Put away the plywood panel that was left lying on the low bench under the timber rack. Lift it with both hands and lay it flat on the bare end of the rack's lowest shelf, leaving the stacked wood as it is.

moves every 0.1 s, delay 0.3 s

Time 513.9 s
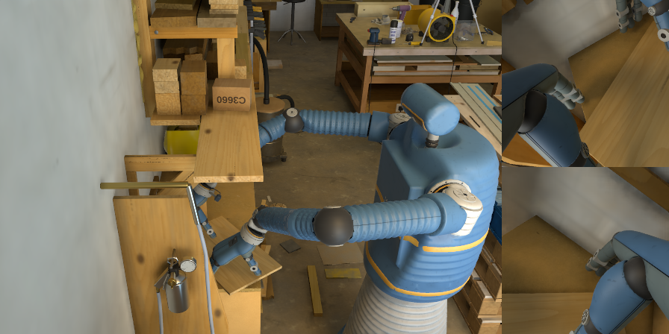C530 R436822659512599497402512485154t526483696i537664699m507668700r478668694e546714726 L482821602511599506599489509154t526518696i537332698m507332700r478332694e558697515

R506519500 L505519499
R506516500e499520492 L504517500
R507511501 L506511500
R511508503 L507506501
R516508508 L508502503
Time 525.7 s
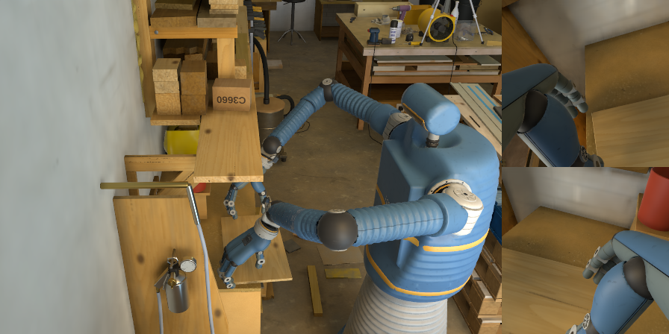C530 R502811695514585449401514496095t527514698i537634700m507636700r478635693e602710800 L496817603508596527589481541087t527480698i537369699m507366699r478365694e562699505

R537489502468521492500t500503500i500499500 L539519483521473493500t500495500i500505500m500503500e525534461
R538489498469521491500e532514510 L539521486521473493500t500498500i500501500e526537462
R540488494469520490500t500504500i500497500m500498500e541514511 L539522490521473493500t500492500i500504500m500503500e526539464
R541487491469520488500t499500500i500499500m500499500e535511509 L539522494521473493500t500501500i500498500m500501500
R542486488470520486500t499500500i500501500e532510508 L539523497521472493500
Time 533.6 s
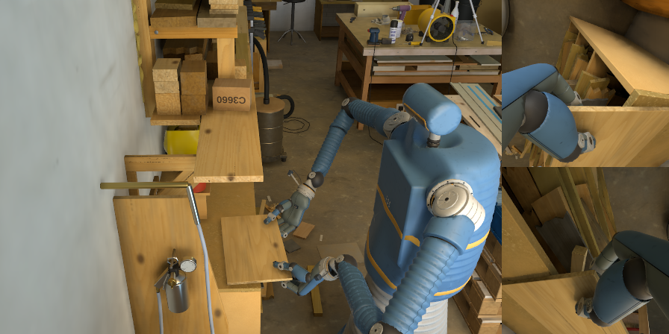C530 R519835703424500435500600500006t527560698i537591700m508592699r478592693e626736808 L527836626419500559500400501006t526443697i536412699m507411699r478411694e598780490

R501496500 L501495499501500501500
R501492500500500501500 L501492499
R500484500500500502500 L500483499501500502500
R499473499 L499472499
R497464499500500500500 L497463499
R494457499500500499500 L495458498500500499500
R492455499500500498500r500499500 L493456498501500497500
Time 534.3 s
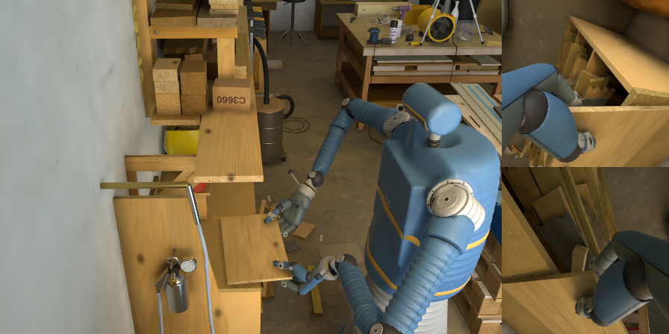C530 R519833703424500435499600501006t527560698i537592700m508591699r478591693e627734808 L526833626419499559501400500006t526443698i536412699m507412699r478412694e598779489

R490455499500500497500e503476503 L492458498501500496500e483475496
R490458500500500496500e504479503 L492460499501500496500e484476497
R493465500 L494468499501500497500
R495476500
hold
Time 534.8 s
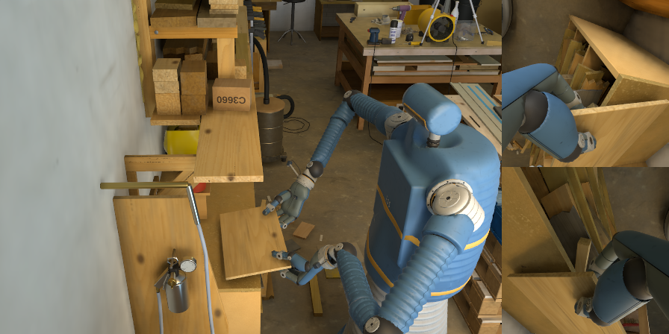C530 R517820703424503435503600501006t528560698i537593700m508590699r479589692e628724810 L524819626419503559497400500006t527444698i535411699m508413699r479415693e592770488

hold
L501497499
Lm500507497r499500500
R501496500
R502491499500500500500 L502492498501501500500
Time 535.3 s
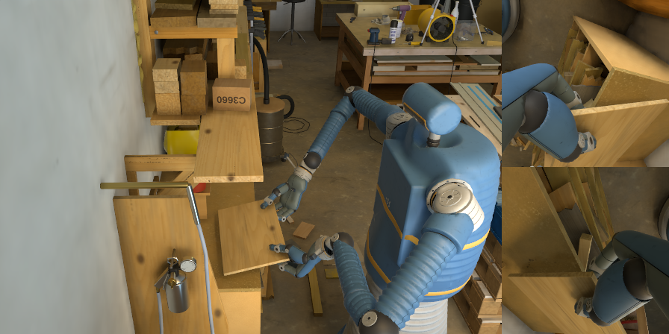C530 R515814702424506435506600501006t528560698i537593700m508591699r479589692e629722810 L523813626419505559494400500006t527444698i535411699m508413699r479415692e590767487

R504482497500501498500 L502484496501501498500
R506469495500501496500 L503470493501502496500
R508456492500502494500 L503457490501502494500
R509444490500502492500 L503445488501502492500e487454485
R510434487501503490500 L503434486501502490500e487445483
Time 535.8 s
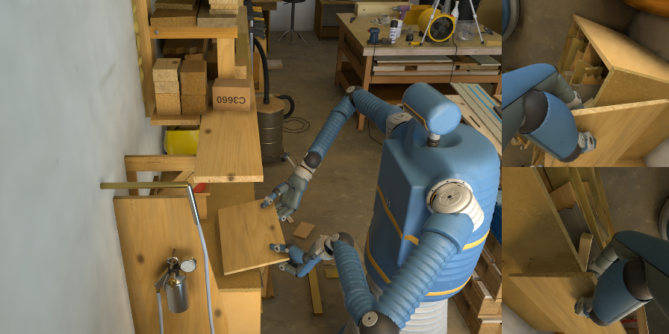C530 R516811702424507436508600501006t528560698i537592700m508591699r479589692e631721811 L523810626420506560492400499006t527444698i535411699m507413699r478415693e589764486

R511426486500502489500 L504427485501503488500e489439482
R513422485500502488500 L505422483501503488500
R514420484500501489500 L508420483501502488500r501502499
R516420483500501489500 L510420483501501489500
R517421483499501491500 L513420482501501490500e503444486
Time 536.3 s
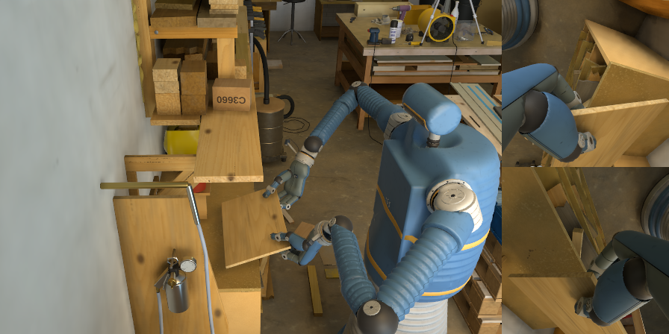C530 R519791699423518438521598502006t528560698i537592700m508591699r479589692e634715812 L524792622423516562479402499006t527444698i535411699m507413699r478415693e584744480

R519422482499501492500 L516421482501501492500t502468487r500501500
R521423481499501494500 L519422481502501493500
R524424480499500495500 L523424480502500495500
R526425480499500496500 L525425479502500496500
R528427479499500497500t501531488r500499500 L528427479501500497500e516465487
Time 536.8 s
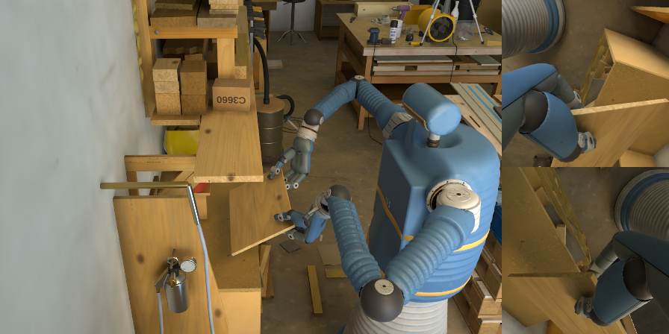C530 R525764693426531440537593502006t528560698i537593700m508591699r479589692e630707810 L529764616428528564463407500006t527443698i535411699m507413699r478416692e585721475

R530428478e488475493 L529427479
R531429478 L531429478501500499500
R533430477499499501500 L532430477501499501500
R534431476499499502500 L534431476t501469488i501520492
R536432475499499503500 L535432475501500504500
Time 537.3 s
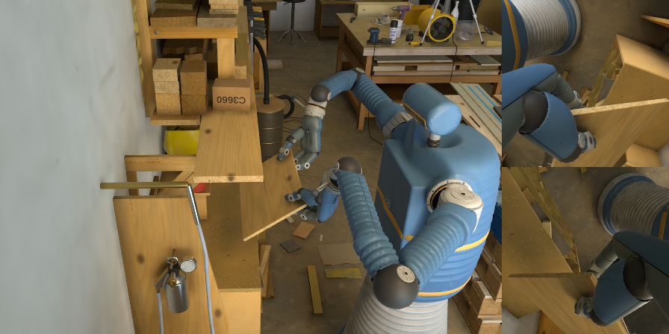C530 R536735685428537441544590502006t528560698i537592700m508590699r479588692e625696808 L539735608431533564456410500006t527443697i535411700m507413699r478416692e590706470

R537434473499500505500 L536434474501500505500e528477485
R538435473499500506500 L536435473501501507500
R538436472499500508500 L537436472501500508500
R538437471499500509500 L536437471500501509500
R538437469498500510500 L536437469500500510500e533485485
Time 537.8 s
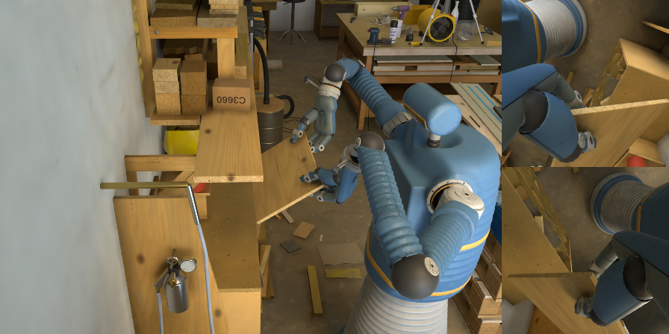C530 R547713677428536441543590502006t528560698i537592700m508591699r479588692e622683804 L551713600430532564458409499006t528443698i538411700m507413699r478415693e600695465

R537438468498500511500 L534437468500501511500
R536437467498499512500 L533437467500500512500
R533437466499499513500e501455476 L530437466500501514500
R529437464499499515500t500531488i499480492r500498499e501455473 L527437465500500515500e549489482
R520439462499499516500 L518438463500500517500e558491481
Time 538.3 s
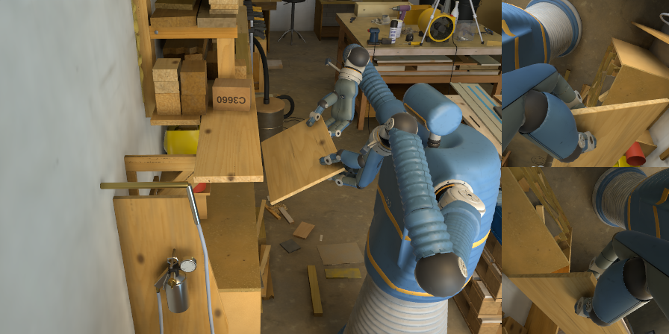C530 R562688665423526442532595502006t528560698i537592700m508590699r479588692e622666797 L565688588428524565468405500006t528443698i538411700m507413699r478415693e612689459

R503445460498499519500 L503443461500499519500e560498480
R482454462498498520500 L484453462500499520500
R459472468498498519500 L462471468500499519500
R441489476498498516500 L445489477500499516500
R431505484498498513500 L433504485500498514500t499469488i498520493m500506498r500502499
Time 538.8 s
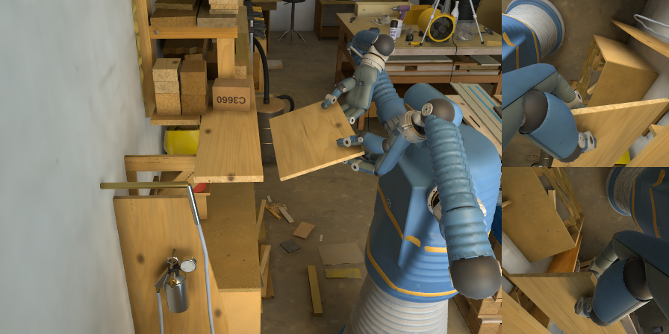C530 R568667652420513441515599502006t528560698i537593700m508590699r478588692e622649786 L570667576425512565485401500006t528443698i538411700m507413699r478416693e631686453

R429514491498498511500 L430513491500498511500
R432518495499499509500e468518498 L432517496500499510500
R438520498499499508500 L436519499500500508500
R444520500500500506500 L441520501500500507500
R451520502500500505500 L447519503
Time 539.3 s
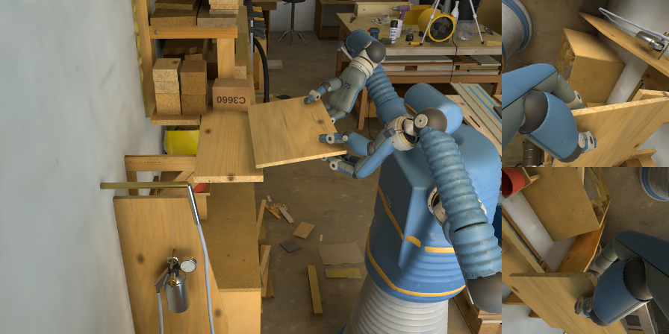C530 R544664643420498440497600500006t528560698i537593700m508590699r478588692e613650782 L548664567423498564503400501006t528443697i536411700m507413699r478416692e634693450

R458518505500501504500t499530488m500491496r500499500 L456517505500500504500
R467515506 L465515507e482508503
R475512507 L474511508500500503500
R483508506 L482508507
R490504504500500501500 L489503506
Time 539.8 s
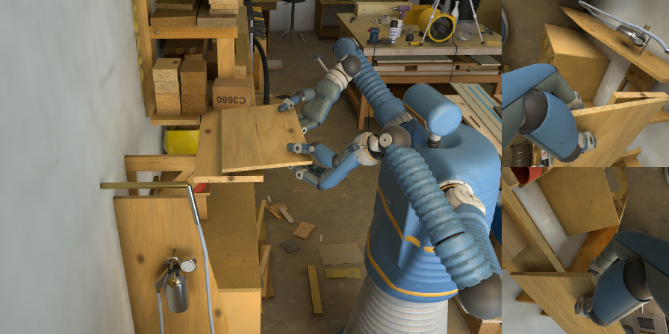C530 R524672643420493440490600500006t528560698i537593700m507590699r478587692e605655782 L527672567424494565509400501006t527443697i536410700m507413699r478416692e629696451

R496501503 L495501504
Lt498469488i500521491m501506497
hold
hold
hold
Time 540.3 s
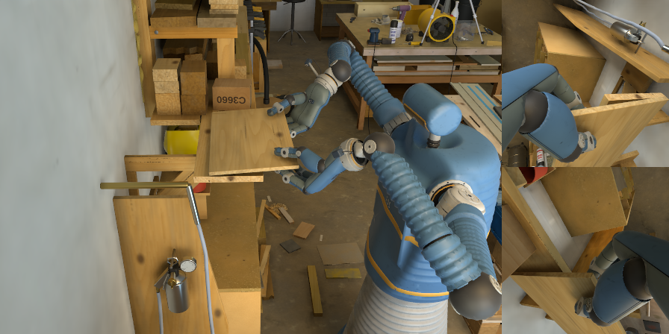C530 R518675645420492440490599500006t528560698i537593700m507590699r478587692e603657782 L520675568424493565510401501006t527443697i537411700m507413699r478416692e626697452

hold
hold
R502498502 L502497503
R502498503 L502496504
Rt498530488r500498500
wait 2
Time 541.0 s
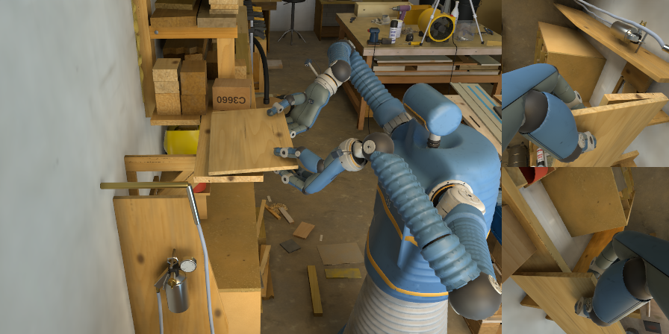C530 R518675645420492440490599500006t528560698i537593700m507590699r478587692e603658782 L520675569424493565510401501006t527443697i537410700m507413699r478416692e626697452

hold
Rr501497499 L501498502
R501500501499500502500 L500500502500500502500
R500502501499500503500 L500502502500500503500
R500505501499500504500 L499504502500500504500
R500505501500500503500 L500505502
